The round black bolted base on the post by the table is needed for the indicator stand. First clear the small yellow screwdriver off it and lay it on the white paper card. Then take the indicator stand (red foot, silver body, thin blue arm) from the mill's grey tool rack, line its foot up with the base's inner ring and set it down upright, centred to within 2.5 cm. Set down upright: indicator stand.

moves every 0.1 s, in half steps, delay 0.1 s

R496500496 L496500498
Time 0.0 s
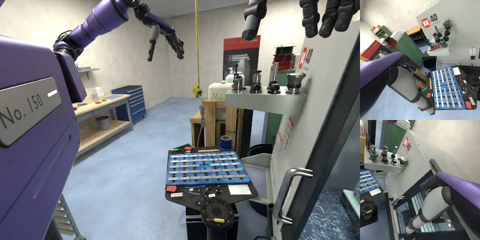C522 R560489350500600500594500535168t526482716i537682718m507683719r478684713l451681680e531442217 L480499515500600500406500465168t526519716i537318718m507317719r478316713l451319680e333476509

R496498498
Li501500500m501500500r500518502l500504502
L494498498i503500500m502500500r501572489l503539511
Li504500500m503500500r503601448l510592492
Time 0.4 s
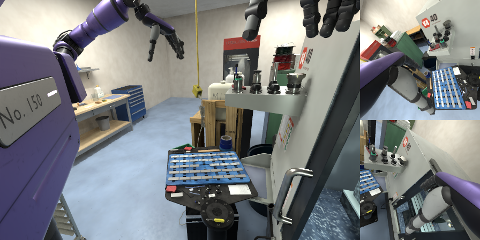C522 R560489350500600500594500535168t526481716i537682718m507683719r478684713l451681680e531442217 L480499515500600500406500465168t526519716i537318718m507317719r478322714l451321681e333476509

Lm503500500r504580408l513602442
Lr504533429l508559422
Ll502513444
Ll500499481
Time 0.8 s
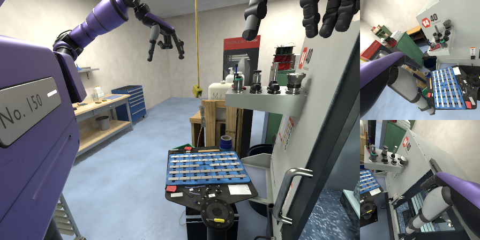C522 R560489350500600500594500535168t526481716i537682718m507683719r478684713l451681680e531442217 L480499515500600500407500465168t526519716i541318718m511317719r483430624l463434618e333476508

Lt500499500i500502501m500501500r500499493l500498491
L494504498t500491502i500512501m500509500
L490514498t500486502i500514501m500512500
L484534500500502498500t500487501i501511499m500512500
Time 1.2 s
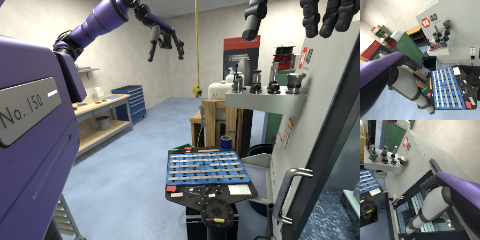C522 R560489350500600500594500535168t526481716i537682718m507683719r478684713l451681680e531442217 L480500515500600500406500465162t526514717i541328720m511323719r483430616l462432604e333476509

L480554503500504498500i501510500m500512500l501500500
L476572503498506498500i500512500m500512500
L472586503496506500500i500512500m500512500
L474590499496506502500t500496498i500511500m500512500
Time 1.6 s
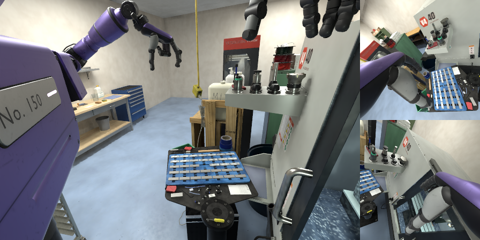C522 R559489350500600500594500535168t526481716i537682718m507683719r478684713l451681680e531442217 L477513515503600500406503467134t526502719i541343720m511340719r483430616l463432604e332493513

L478588495496506504500t500490500i500512500m500512500
L480586493498506504500t500488500i500512500m500512500
L482590493t500488500i500512500m500512500e498540498
L484598488498506508500t500489500i500512500m500512500e488518494
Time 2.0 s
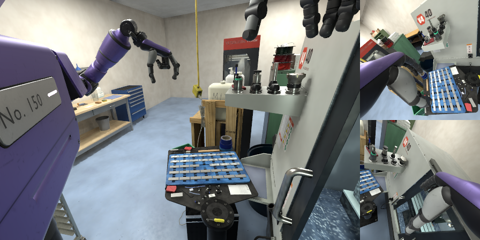C522 R560489350500600500594500535168t526481716i537682718m507683719r478684713l451681680e531442217 L474532515508600498405507469107t526491718i542359719m511356719r483430616l463432604e339532518

L491602482t500489500i500512500m500512500e490514496
L499606480500504508500t500489500i500512500m500512500e488522492
L505606476500504506500t500489500i500512500m500512500e488518490
L509604474500502504500t500489500i500512500m500512500e492516492
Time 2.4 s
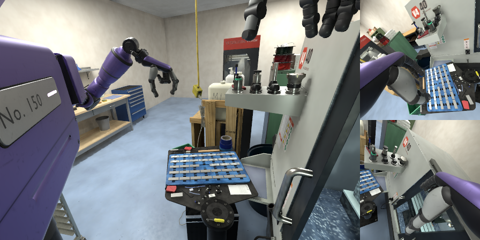C522 R560489350500600500594500535168t526482716i537682718m507683719r478684713l451681680e531442217 L473555512506600497405505471076t526476718i542375720m511372719r483430616l463432604e338555513

L513604472500498502500t500489500i500506500m500512500
L519600469498496502500t500488500i500506500m500505500
L525598465498496500500t500488500i500503500m500504500
L529596463500494500500t500488500
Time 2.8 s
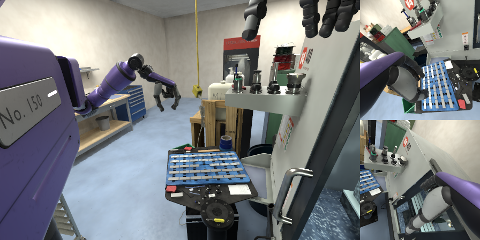C522 R559489350500600500594500535168t526481716i537682718m507683719r478684713l451681680e531442217 L478579506504600496405502468050t526461718i542386720m511384719r483430616l463432604e335567508

L533592461500492498500t500498500i500502500
L539588459500490496500t500492498i499505499m500505498r500500496l500500498
L541584457502490496500t500499500i500500499m500501500r500500499l501500500e546528501
L543582455502490496500t500492499i500502499m500502499r500500498l500500499
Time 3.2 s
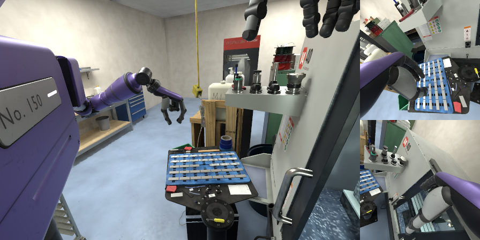C522 R560489350500600500594500535168t526482716i537682718m507683719r478684713l451681680e531442217 L486600498501600496408500462036t527452717i541390719m511389718r483430614l463431603e337569507

L547580453500488494500t500500501i501497501m500498501r500500502l500500501
L547580449500486492500t500498499i500500501m500501500r500500501
L546578445500486492500t500501501i500498501m500498501
L546578443500486494500i500499500
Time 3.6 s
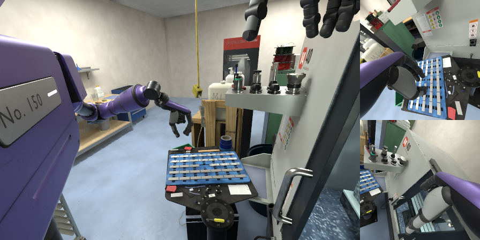C522 R560489350500600500594500535168t526482716i537682718m507683719r478684713l451681680e531442217 L497619487501600497412500452034t527449717i542388720m511389719r483430615l462432604e348579505

L546578441500484496500
L546576437500484498500
L546574435500484498500
L544572433500482498500
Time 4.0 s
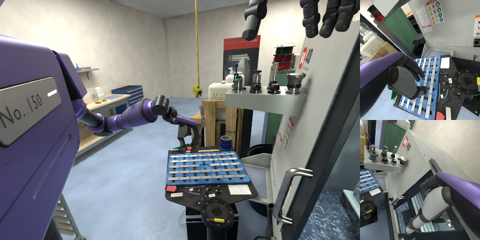C522 R560489350500600500594500535168t526482716i537682718m507683719r478684713l451681680e531442217 L506634476502600497418500443036t527450718i542387720m511387719r483430615l462432604e363598494

L544572431502482498500
L544570429502480498500
L542570427502480498500
L542568425502480500500
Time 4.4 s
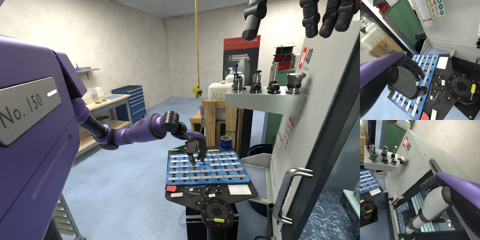C522 R560489350500600500594500535168t526481716i537682718m507683719r478684713l451681680e531442217 L517653459502600498430500429036t527450718i542387720m511387719r483430615l462432604e377614478

L542566423500478500500e584548416
L540564421500476500500e584542416
L538564419502476500500e581538410
L538562417502476500500e579532406
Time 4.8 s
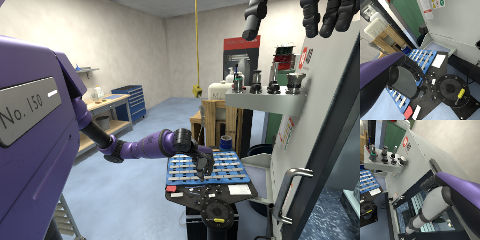C522 R560489350500600500594500535168t526481716i537682718m507683719r478684713l451681680e531442217 L526668442502600498444499417036t527450718i542387720m511387719r483430615l462432604e391626460

L540562419502478500500
L536568423502478500500
L532574427500478500500e566508426
L528580433500482498500e560500438
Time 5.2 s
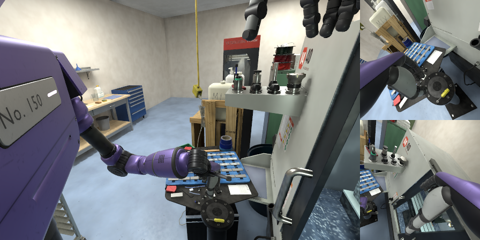C522 R560489350500600500594500535168t526482716i537682718m507683719r478684713l451681680e531442217 L535684425500600499461499408036t527450718i542387720m511387719r483430615l462432604e405633438

L525580447502486498500e548500439
L517578460500488498500e536502445
L509570474498492496500e527500461
L504558484
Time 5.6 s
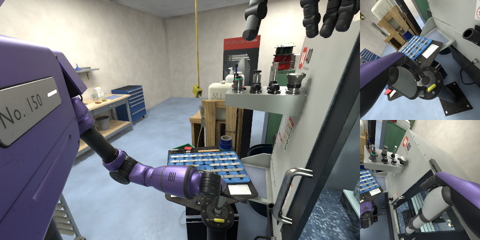C522 R560489350500600500594500535168t526481716i537682718m507683719r478684713l451681680e531442217 L540702414499600500472500404036t527450718i542387720m511387719r483430615l462432604e413634425

L500542494500500496500
L498526500
L498512500
hold
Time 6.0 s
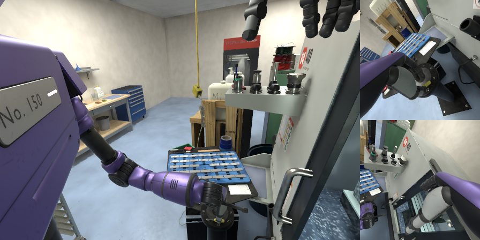C522 R560489350500600500594500535168t526481716i537682718m507683719r478684713l451681680e531442217 L541711413500600500472500404036t527450718i542387720m511387719r483430615l462432604e413634421

hold
hold
hold
hold
hold
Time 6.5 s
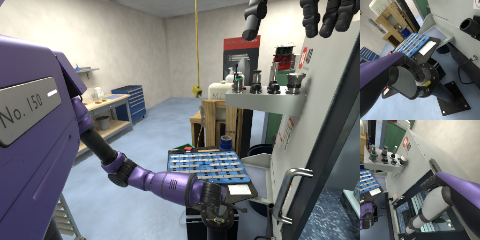C522 R560489350500600500594500535168t526482716i537682718m507683719r478684713l451681680e531442217 L541711413501600500472500404036t527450718i542387720m511387719r483430615l462432604e413635421

hold
L498496500
hold
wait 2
L496502498
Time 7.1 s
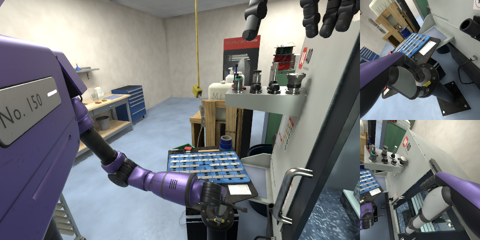C522 R560489350500600500594500535168t526481716i537682718m507683719r478684713l451681680e531442217 L541710413501600500472500404036t527450718i542387720m511387719r483430615l462432604e412635421

L496506498
L496508498
L498508500
L498508500
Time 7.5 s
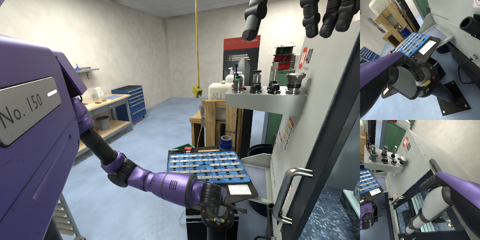C522 R560489350500600500594500535168t526481716i537682718m507683719r478684713l451681680e531442217 L540712413501600500472500404036t527450718i542387720m511387719r483430615l462432604e412635421

L498508498
L496508498
L496508500
L498508500
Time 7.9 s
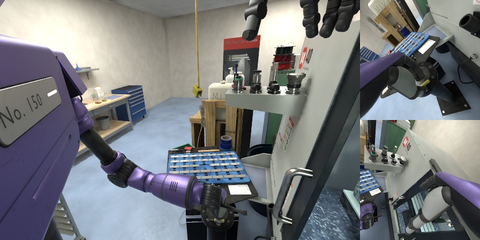C522 R560489350500600500594500535168t526481716i537682718m507683719r478684713l451681680e531442217 L540714413501600500472500404036t527450718i542387720m511387719r483430615l462432604e412635420

L498508500
L498508498
L498508498
L498508500
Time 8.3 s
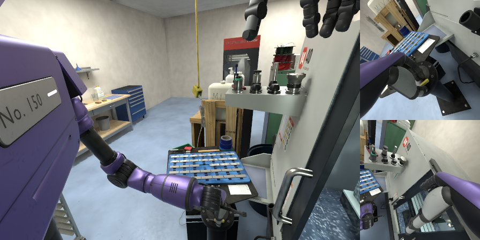C522 R560489350500600500594500535168t526482716i537682718m507683719r478684713l451681680e531442217 L540717413501600500472500404036t527450718i542387720m511387719r483430615l462432604e412635420

L498510500
L498508500
R498500498 L496498500
Lt501499499
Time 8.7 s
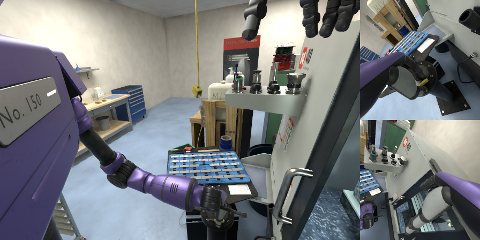C522 R559489350500600500594500535168t526481716i537682718m507683719r478684713l451681680e531442217 L540718413501600500472500404036t526450718i542387719m511387719r483430615l462432604e412635420

hold
hold
hold
Lt500500501
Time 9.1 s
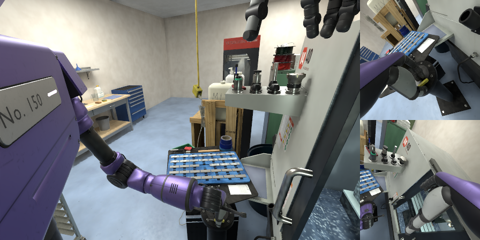C522 R560490349500600500594500535168t526481716i537682718m507683719r478684713l451681680e531442216 L540718413501600500472500404035t527449717i542387719m511387719r483430615l462432604e412635420

Lt500497501i500505500m500505500
Lt500496500
Lt500494500i500506500m500505500
L498498500500500500500t500494500i500505500m500505500
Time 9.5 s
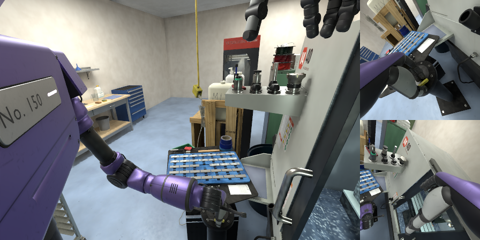C522 R560490350500600500594500535168t526482716i537682718m507683719r478684713l451681680e531442217 L540717413501600500472500404030t527447718i542391720m511391719r483430615l462432604e412635420

Li500505500m500505500
Lt500495500i500506500m500505500
Lt500495500i500506500m500505500
Lt500495500i500506500m500505500
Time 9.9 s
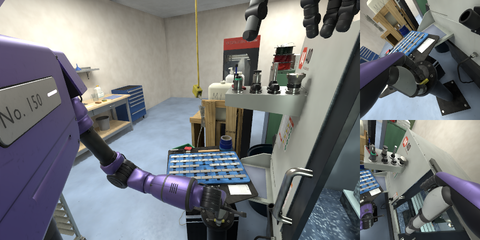C522 R560490350500600500594500535168t526482716i537682718m507683719r478684713l451681680e531442216 L540717413501600500472500404017t527441718i542398720m511397719r483430615l462432604e412635420

Lt500500499i500500499m500506500
L498500500t500495499i499503499m500501499
Lt501490497i499504498m500502498r500499497l501500497
Lt501486496i499506498m500503497r500500495l501499495
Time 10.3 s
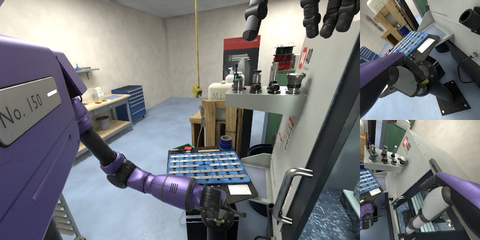C522 R560489350500600500594500535168t526482716i537682718m507683719r478684713l451681680e531442216 L540717413501600500472500404013t526440718i542400719m511401720r483430615l462432604e412635420

Lt501487496i499506498r500500495l502499496
Lm500505498r500500495l501499496
Lr500499495l501499496
Li498507498r500499495l500499496
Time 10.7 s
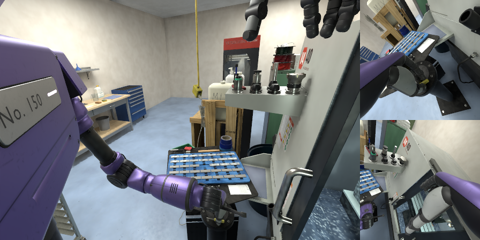C522 R560489350500600500594500535168t526482716i537682718m507683719r478684713l451681680e531442216 L540717413501600500472500404011t526438718i542400719m511400719r483430609l463430598e412635420

Lt501489497r499499495l500499496
L498496500r499499495l500499496
L498488500r499499495l500499496
L502476502500502500500
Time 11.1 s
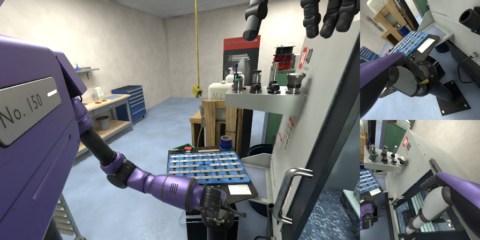C522 R560489350500600500594500535168t526481716i537682718m507683719r478684713l451681680e531442216 L540717413501600500472500404011t526438718i541401720m511400719r483429603l462429593e412635420

L510460512500504500500r500498498l500498498
L523450525500506500500
L539450545500512500500m499506497r500497498
L556458562498518500500e553466549
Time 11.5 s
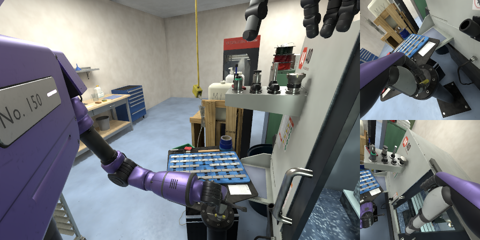C522 R560489349500600500594500535168t526481716i537682718m507683719r478684713l451681680e531442216 L543710415502600500470501405011t526438718i541401720m511400719r483427599l461426589e413634422

L564470574498520500500e558462554
L568478580498520500500e555462548
L568486578498520498500e551462543
L568490578500518494500e549460541
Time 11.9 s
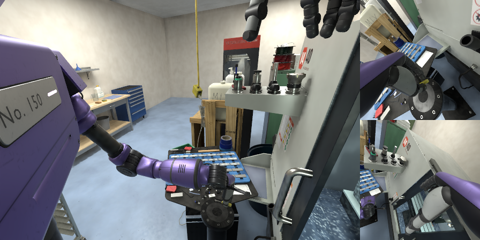C522 R560490350500600500594500535168t526482716i537682718m507683719r478684713l451681680e531442216 L555704428499600500458499409011t526438718i541401720m511400719r483425598l461426589e421628434

L566494576500518492500
L566498578500518492500
L564502578502516492500
L560506572502516492500
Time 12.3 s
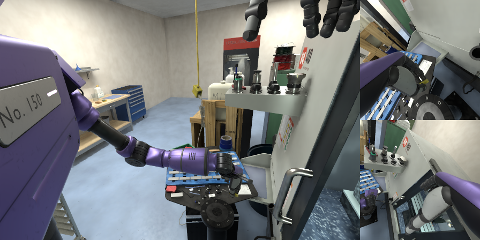C522 R560489350500600500594500535168t526481716i537682718m507683719r478684713l451681680e531442216 L573704447497600498443497418011t526438718i541401720m511400719r483425598l461426589e430620442

L554512563502514492500
L548518557502512490500
L537524547504508488500
L527528539504506490500
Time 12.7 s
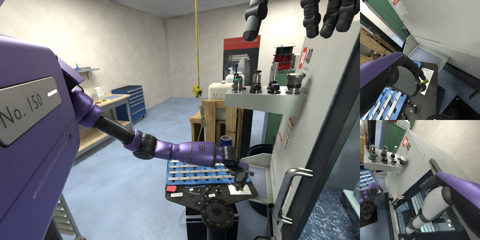C522 R560490350500600500594500535168t526481716i537682718m507683719r478684713l451681680e531442216 L586708462496600497433495426011t526438718i541401720m511400719r483425598l461426589e441611445

L519532525504504490500
L510530516504502490500
L502526508
L498520504
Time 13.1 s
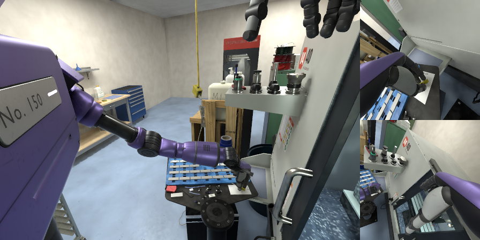C522 R560490350500600500594500535168t526482716i537682718m507683719r478684713l451681680e531442216 L591715468497600497430496429011t526438718i541401720m511400719r483425598l461426589e447607443

L496514500
L496508498
hold
L496498498502500498500
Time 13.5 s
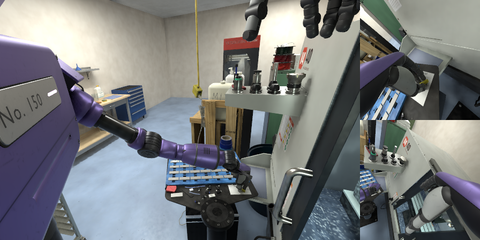C522 R560489350500600500594500535168t526481716i537682718m507683719r478684713l451681680e531442216 L592720469500600498430499429011t526438718i541401720m511400719r483425598l461426589e447608442

hold
hold
Lt501492498i499504499m500504499
Lt500498500i500501500m500501500
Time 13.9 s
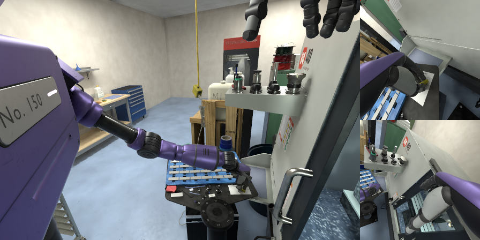C522 R560489350500600500594500535168t526481716i537682718m507683719r478684713l451681680e531442216 L592720469501600499430500429011t526438718i541401720m511400719r483425598l461426589e447609442

Lt500501500i500499500m500499500l500500501
Lt500502500i500498500m500498500l500500501
Lt500503499i500496499m500497499l501500500
Lt500504500i500495500m500496500r500501501l501500500
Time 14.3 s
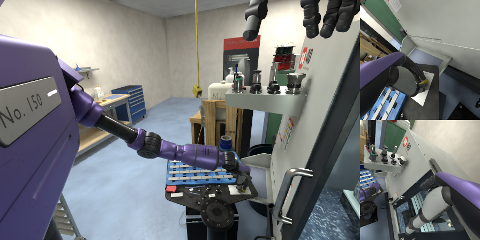C522 R560489350500600500594500535168t526481716i537682718m507683719r478684713l451681680e531442216 L592720469501600499430500429014t526440718i541400720m511399719r483425598l461426590e447609442

Lt500505500i500493500m500494500r500501503l500500504
Lt501503500r500503511l501504508
Lr500504508l502505510
Lr500505507
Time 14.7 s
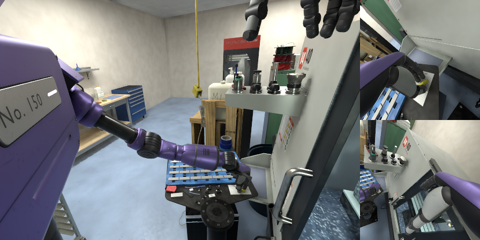C522 R560490350500600500594500535168t526482716i537682718m507683719r478684713l451681680e531442216 L592720469501600499430500429025t526444718i541393719m511393719r483426601l461427592e447609442

Lr500502505l501500503
Ll501500503
Lr500499503l500500503
Lr500499503
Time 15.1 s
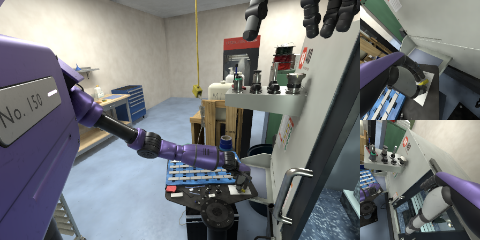C522 R560490350500600500594500535168t526481716i537682718m507683719r478684713l451681680e531442216 L592720469501600499430500429027t527445717i541391719m511392719r483431612l463431602e447609442

Ll500500502
L496494500t500505500i500495500m500494500r499499502
L496484500t500514500i500486500m500486500
L494472500t500521500i500481500m500479500e530474497
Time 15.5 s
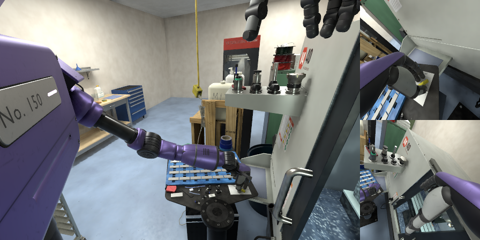C522 R560490350500600500594500535168t526482716i537682718m507683719r478684713l451681680e531442216 L592720469501600499430500429030t526446718i541390719m511390719r483430615l462431604e446609442

L488454506t500524500i500478500m500478500e518478513
L480434515498502500500t500522500i500478500m500478500
L469420523
L459414531
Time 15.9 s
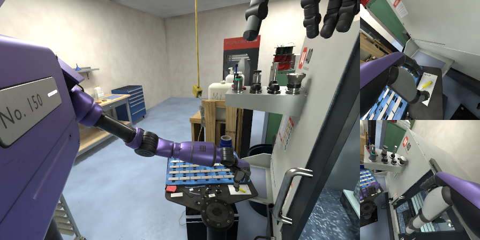C522 R560490350500600500594500535168t526482716i537682718m507683719r478684713l451681680e531442216 L590710470503600500430502429086t526475718i541362720m511362719r482430615l462431605e440610449

L451412535494504504500
L445416540494504504500
L441418544494504504500e475476553
L439420544494504504500e477472553
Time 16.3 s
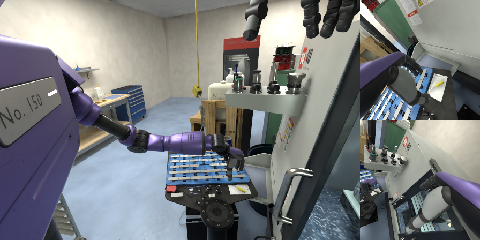C522 R560489350500600500594500535168t526482716i537682718m507683719r478684713l451681680e531442217 L582692476505600500429504430099t526481718i541355719m511355719r482430615l462431605e426612462

L437422546494502504500e477472551
L437422546494502504500
L441418548494504504500
L443416546494504504500
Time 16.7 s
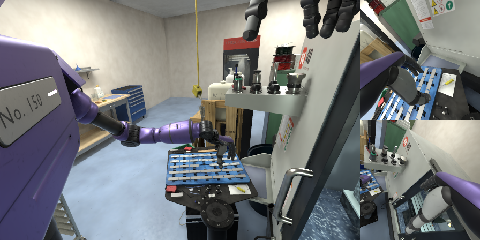C522 R560490350500600500594500535168t526481716i537682718m507683719r478684713l451681680e531442217 L567672487508600499428505431100t526481718i541355719m511355719r482430615l462431605e411608476

L447412545494502504500
L451410543494502504500
L457408543e505456538
L459406541496500504500e509454536
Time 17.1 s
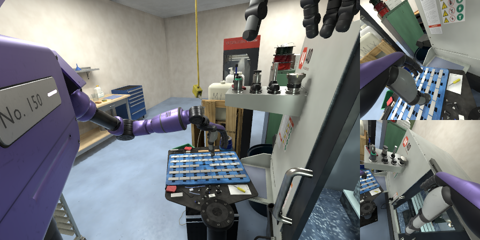C522 R560489350500600500594500535168t526481716i537682718m507683719r478684713l451681680e531442217 L557655495509600496426504432100t526481718i541355719m511355719r482430615l462431605e400602487

L463400541496500502500
L469398539496502502500
L473398537496502502500
L479396537496500502500
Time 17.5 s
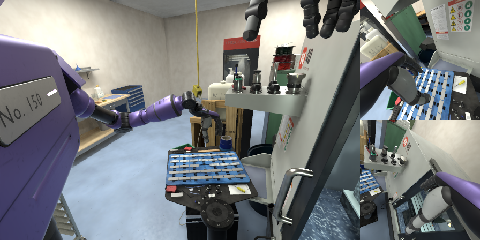C522 R560490350500600500594500535168t526481716i537682718m507683719r478684713l451681680e531442216 L548631505510599495426504433100t526481718i541355719m511355719r482430615l462431605e395593496

L483394534496500502500
L489392532496500500500
L491392532e552454517
L495390530498498500500e558450514
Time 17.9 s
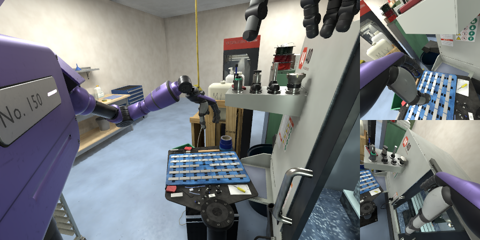C522 R560490350500600500594500535168t526482716i537682718m507683719r478684713l451681680e531442216 L545611511510599492426503433100t526481718i541355719m511355719r482430615l462431605e396584501

L501390528
L505390526498500498500
L509390524498500498500
L513390522498498498500
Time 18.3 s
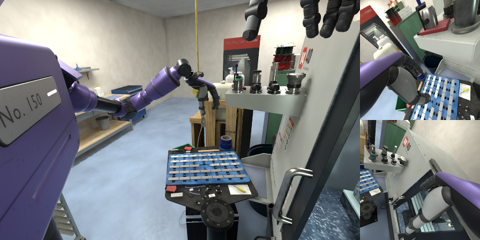C522 R560489350500600500594500535168t526481716i537682718m507683719r478684713l451681680e531442216 L546585518511599491426502433100t526481718i541355719m511355719r482430615l462431605e403573505

L517392520
L518394515500498496500
L520394515
L524392513502496496500
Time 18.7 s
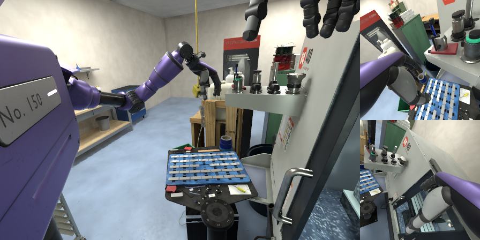C522 R560490350500600500594500535168t526481716i537682718m507683719r478684713l451681680e531442216 L550561523512599488427501432100t526481718i541355719m511355719r482430615l462431605e416561506

L526392509502496496500
L530394505502498494500
L536398499502498494500e573430478
L540400493500498494500e573424474
